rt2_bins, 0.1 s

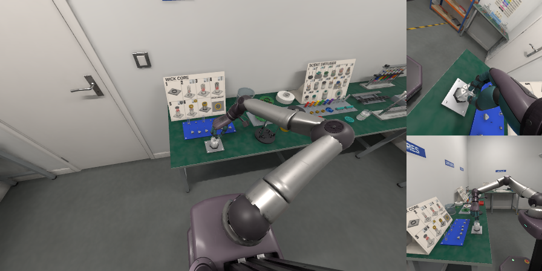R 495 -21 887, -1 3 -100, -7 100 4, 10, tips 16 34 125, 24 59 126, 7 59 126, -10 41 61, -22 40 55. Base. Head -9 52. Camera 17 141 1518, 61 -9 -79, -15 -99 0

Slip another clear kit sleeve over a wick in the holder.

0 128 128 128 128 128 128 223 128 127 128 128 130 128 128 130 128 128 128 128 128 128 128 128 128 128 128 128
